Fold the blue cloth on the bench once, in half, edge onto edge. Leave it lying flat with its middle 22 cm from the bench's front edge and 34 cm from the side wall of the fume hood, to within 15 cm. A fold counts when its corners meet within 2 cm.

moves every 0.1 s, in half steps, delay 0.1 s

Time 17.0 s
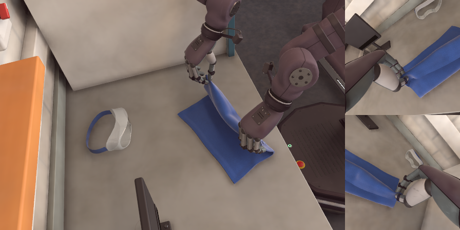C549 R505682437512599505409513460000t518533640i523547642m509546642r487543636l473545621e575611519 L535689377510599505591489539000t518459637i516444641m503452639r488454636l473452621e635592406

R500500504
Re508492492
hold
Re513488487
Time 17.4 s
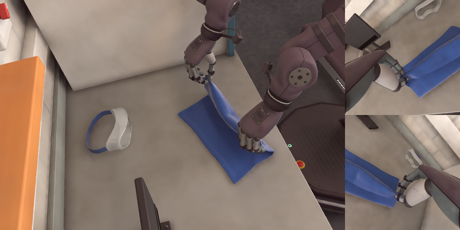C549 R505683437512599506409513460000t518533640i523547642m509546642r487543636l473545621e576611518 L534689377510599505591489539000t518459637i516444641m503452639r488454636l473452621e634592406

hold
R506494500 L504496502
hold
hold
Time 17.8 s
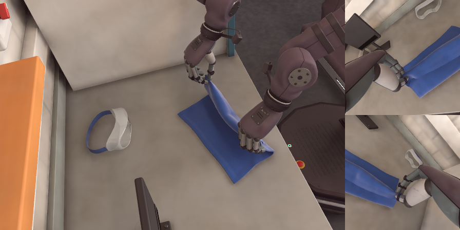C549 R505682437512599505409513460000t518533640i523547642m509546642r487543636l473545621e577609517 L534689377510599505591489539000t518459637i516444641m503452639r488454636l473452621e635592405

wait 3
R498504500502500500500 L500504502
R492510498504500502500 L496508500502498498500
R488518497506500502500e483522487 L494514498
R486520497506502502500e479526485 L490514497502496496500
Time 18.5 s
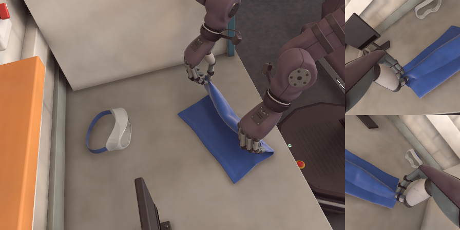C549 R504683437512599506409513461000t518533640i523547642m509546642r487543636l473545621e577610516 L534690377511599505591488539000t518459637i516444641m503452639r488454636l473452621e634592405

R484522497506502502500 L490518497502496496500
R484524495508502504500 L490520497502496496500
R482528493510502503500 L490520497502496496500
R481530491510502503500 L488522497502496494500
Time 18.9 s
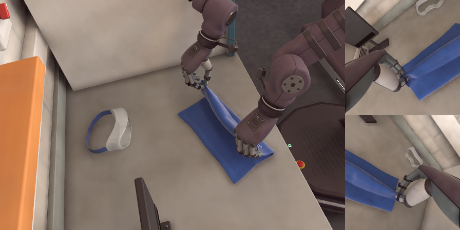C549 R501688436511599511408514462000t518533640i523547642m509546642r487543636l473545621e574614513 L532693376513599507590485541000t518459637i516444641m503452639r488454636l473452621e629593405

R481534491510500503500 L488522495
R484534493510500503500 L488524495502496494500
R486534493510502503500 L490522495502496496500
R488532493508502504500 L490522497502496496500
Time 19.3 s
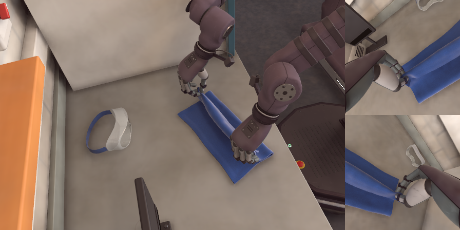C549 R497694434509598517408515464000t518533640i523547642m509546642r487543636l473545621e572620507 L530698375516598508588482543000t518459637i516444641m503452639r488454636l473452621e624596405

R490530493508502502500 L490518495502496496500
R492526494508502502500 L492518496
R492524494506500502500 L494514496502498496500
R496520496506500502500 L496512498
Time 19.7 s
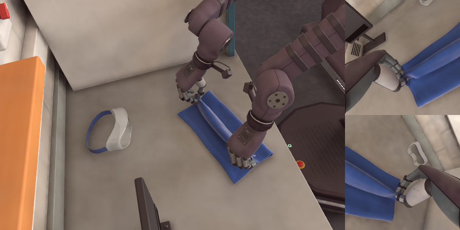C549 R495700433508597523407516466000t518533640i523547642m509546642r487543636l473545621e570625501 L528702374519598510587479545000t518459637i516444641m503452639r488454636l473452621e619599404

R498510498 L498506500500498498500
hold
hold
hold
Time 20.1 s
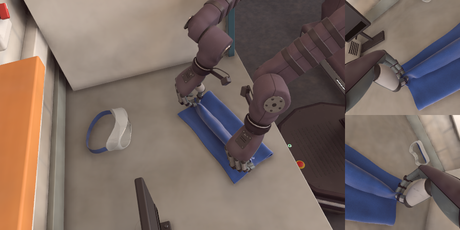C549 R494703432507596525407516466000t518533640i523547642m509546642r487543636l473545621e570627499 L527704373520597511586477545000t518459637i516444641m503452639r488454636l473452621e617600404

R502494504 L502492504
R504488506 L504488504
R506484506 L506482506
R508482506 L508482506
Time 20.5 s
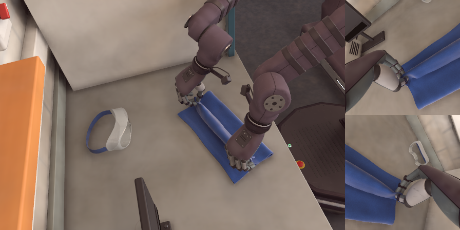C549 R494702432507596525407516466000t518533640i523547642m509546642r487543636l473545621e570627499 L527703374520597511586477546000t518459637i516444641m503452639r488454636l473452621e618600404

R508482506 L508480506
R508480506 L508478506
R510478507 L510476507
R512476507 L512476507
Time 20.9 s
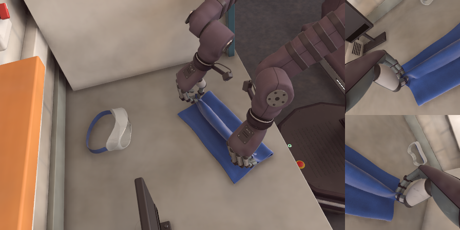C549 R495699433507596525407516466000t518533640i523547642m509546642r487543636l473545621e571625500 L529699374520597511586477545000t518459637i516444641m503452639r488454636l473452621e620598404

R513474509 L515476509
R515472509 L517474509
R517472511 L519472511
R523472513 L521470513
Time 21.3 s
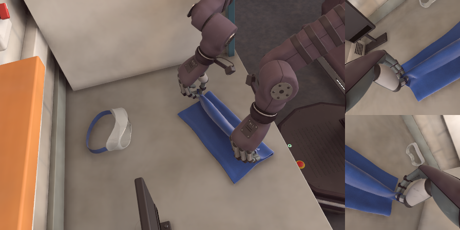C549 R497694434507597525407516466000t518533640i523547642m509546642r487543636l473545621e572622502 L531695375520597511586477545000t518459637i516444641m503452639r488454636l473452621e623596405

R523474515 L523474515
R525476517e517472513 L523480515
R525484517 L525488515
R525494517 L525496515
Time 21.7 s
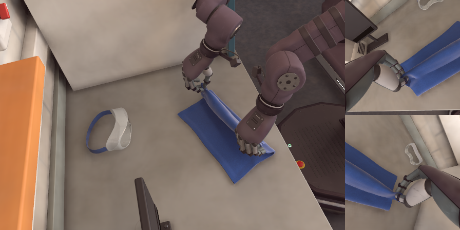C549 R501690436507597525407516466000t518533640i523547642m509546642r487543636l473545621e575617505 L535691378520597511586477545000t518459637i516444641m503452639r488454636l473452621e628594405

R523506515 L523508515
R521516513 L521518513
R519526511 L517526511
R515532509 L513530509
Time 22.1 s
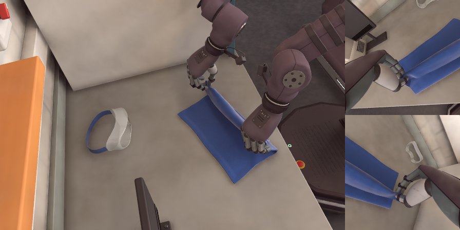C549 R505691438507597525407516466000t518533640i523547642m509546642r487543636l473545621e577613507 L539693380520597511586477546000t518459637i516444641m503452639r488454636l473452621e632592406

R508532506 L508532508
R504532504 L504532504
R500530500 L500530500
R494530498 L494526498
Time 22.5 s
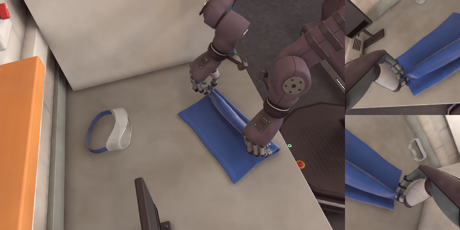C549 R506698439507597525407516466000t518533640i523547642m509546642r487543636l473545621e577613507 L540699381520597511586477545000t518459637i516444641m503452639r488454636l473452621e630593406

R490526497 L490524495
R486524495 L486522493
R486520493 L485520491
R483516491 L486518493
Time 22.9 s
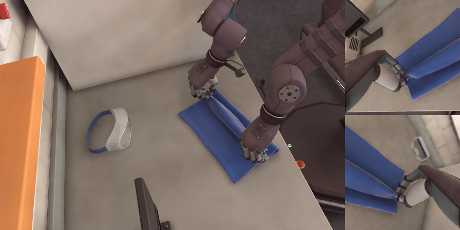C549 R504703438508596525407516466000t518533640i523547642m509546642r487543636l473545621e575616506 L537704379520597511586477545000t518459637i516444641m503452639r488454636l473452621e626594406

R483514491 L484514493
R481512491 L482510493
R484510493 L483508491
R484508493 L483506491
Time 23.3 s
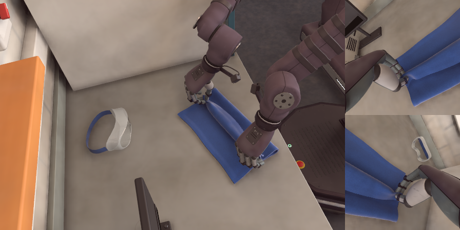C549 R501706436508596525407516466000t518533640i523547642m509546642r487543636l473545621e572620503 L534707377520597511586477545000t518459637i516444641m503452639r488454636l473452621e622597405

R486504493 L486504493
R488504493 L486502493
R488502495 L488502495
R490502495 L490502495
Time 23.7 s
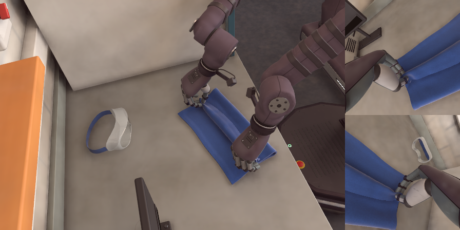C549 R498707434507596525407516466000t518533640i523547642m509546642r487543636l473545621e571624501 L531708376520597511586477545000t518459637i516444641m503452639r488454636l473452621e619599404

L494500498
hold
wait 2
R510490505 L508488504
R519482509 L514480507
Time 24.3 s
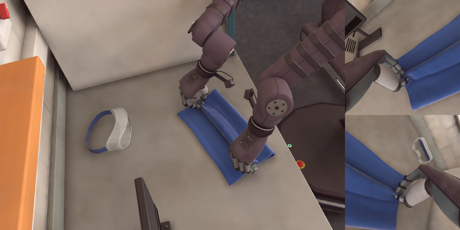C549 R496707433507596525407516466000t518533640i523547642m509546642r487543636l473545621e570626500 L530709375520597511586477545000t518459637i516444641m503452639r488454636l473452621e617600404

R525474511e517472509 L521472509
R525474511 L521472509
R521476509 L516474505
R517478509 L510476503
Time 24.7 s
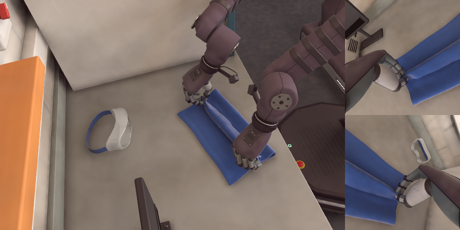C549 R500704434507597525407516466000t518533640i523547642m509546642r487543636l473545621e573621502 L533705376520597511586477545000t518459637i516444641m503452639r488454636l473452621e621597404

R515478509 L506478504
R515480509 L504478506
R515480509 L504478506
R512482507 L504482504
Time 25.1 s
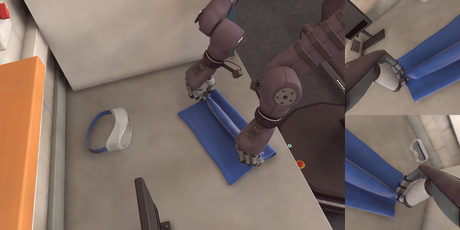C549 R502700436507597525407516466000t518533640i523547642m509546642r487543636l473545621e574618504 L534701376520597511586477546000t518459637i516444641m503452639r488454636l473452621e624596405

R502492502 L500492500
R492504496 L494504496
R484512495 L488512495
R482514493 L486514495
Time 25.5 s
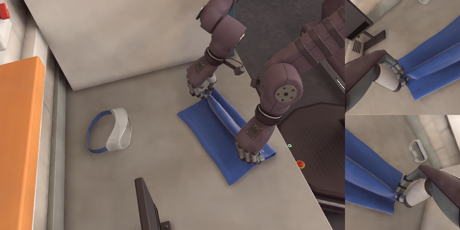C549 R503699436507597525407516466000t518533640i523547642m509546642r487543636l473545621e575617504 L534699376520597511586477545000t518459637i516444641m503452639r488454636l473452621e624596405

R484514495 L488514495
R484514493 L488514495500500500500
R484516493 L488516493
R482516493 L486516493
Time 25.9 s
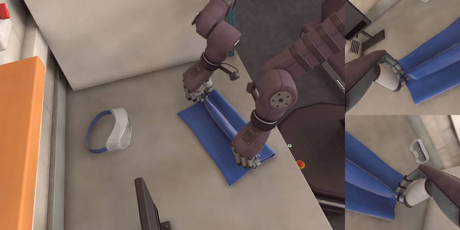C549 R500702434507596525407516466000t518533640i523547642m509546642r487543636l473545621e573621502 L531703375520597511586477545000t518459637i516444641m503452639r488454636l473452621e620598404

R484516495 L486516495
R484514495 L486516495
R488512495 L488514495
R490508495 L490512497
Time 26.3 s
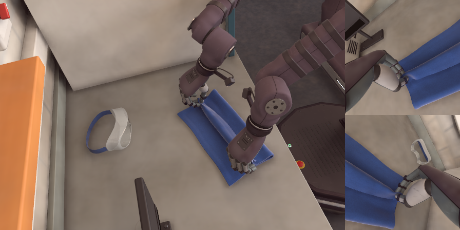C549 R496705433508596525407516466000t518533640i523547642m509546642r487543636l473545621e570626500 L528706373520597511586477545000t518459637i516444641m503452639r488454636l473452621e617600403

R494508496 L492508498
R494506498 L494506498500502500500
R496504500 L496504500
hold
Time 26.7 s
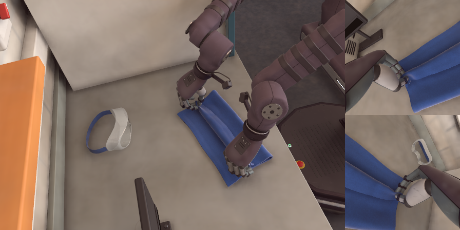C549 R494707431507596525407516467000t518533640i523547642m509546642r487543636l473545621e569629498 L526708372520597511586477545000t518459637i516444641m503452639r488454636l473452621e614602403

hold
hold
R500500502498500502500i494475486 L500498500498500502500t502469484i503525489
R498500500496500504500t501530487i496485491m496493494r499506500l499506500 L496498498496500506500t500480491i503519492m501502498r500495500l500495500
R494500500496500508500t498505497i498503497m496507499r499516501l499513500 L494498498495500510500t497504499i503502497m501491500r500490500l500490500
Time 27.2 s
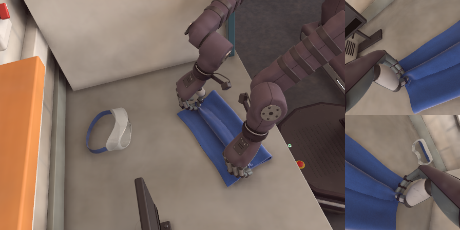C549 R494707431507597525407515466000t518533640i523547642m509546642r487543636l473545621e569629498 L526709372520597511587477544000t519459637i517444641m504452639r488454636l473452621e614603403

R492498496495498510500t498487499i500518499m497516498r499520500l500517500 L490496499493500512500t494521502i500492499m500484501r500485500l500481500
R488498495495498512500t498482500i499517498m498515498r501512499l501518500 L486496495493500514500t494525503i501490500m500482502r500489499
R481496491495498512500t499480501i499515499m498515499r501510499 L481496491493498514500t496523502i501489501r500489500l500491500
R477498489495498510500t499492501i499505500m499507500 L477498489493500514500t499508501i501496501m500496501l500496500
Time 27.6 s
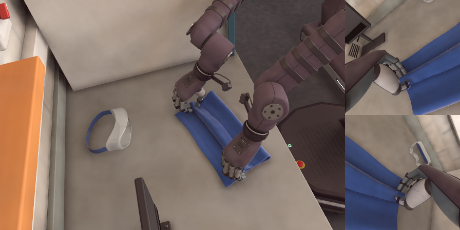C549 R492708430501598522407509465022t515524639i522562641m505560640r487561636l472563621e570628498 L523709370513599507588485545023t516476639i521438640m504437640r488440636l473434621e614601405

R473498487495500510500t500499500i500500501m500502500 L473496489493500514500t500500499
R471498488495500510500t500502500r500501500 L473498489493500514500t500497500i500501500m500501500l500499500
R473498487495498510500t500502500m500499500 L473498489493500512500t500498500
R471498488 L473498487
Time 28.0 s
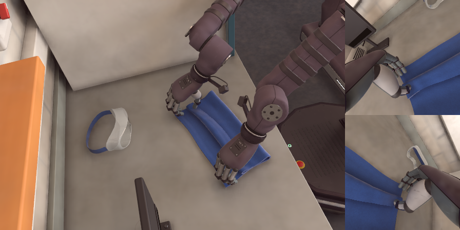C549 R486708427495598519406502465035t515517640i521567641m504567640r487567636l473569621e569630497 L518708368504600503589495546034t515483639i521433641m504433641r488434636l473431621e612602408

R471498488 L471496486498500504500
R473498487 L473498485
R477498489 L477500489
R486498495 L486498495
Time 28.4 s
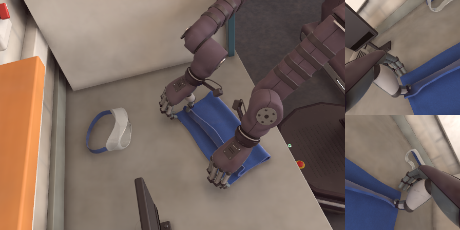C549 R481708424492598518407499464034t515518640i521566641m504566640r487567636l473569621e567636494 L512709365501600501589499546033t515482640i521434641m504434641r488434636l473431621e608604407

hold
hold
hold
R494498498498502502500 L494496498
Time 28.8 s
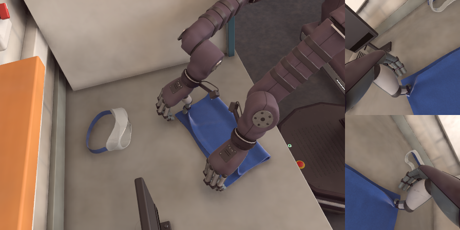C549 R479708423492598517407499464034t515518640i521566641m504566640r487567636l473569621e567639493 L510709364501600501589499546033t515482640i521434641m504434641r488434636l473431621e607606406

R486496495498502504500 L486496493498500502500
R479494491496502506500 L477494489498502504500
R475490489496500506500 L473490487498502504500
R473482487494500506500 L471482488498502504500
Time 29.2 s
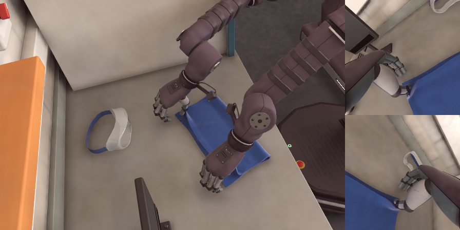C549 R476707422490598516406496465034t515518640i521566641m504566640r487567636l473569621e566641492 L507708362500600500589500545033t515482640i521434641m504434641r488434636l473431621e606607405

R473474487494502508500 L471474488498502504500
R479464491494502508500 L477464489496502506500
R488456495494502508500 L486454493496502506500
R498448502494502508500 L496448498496502506500
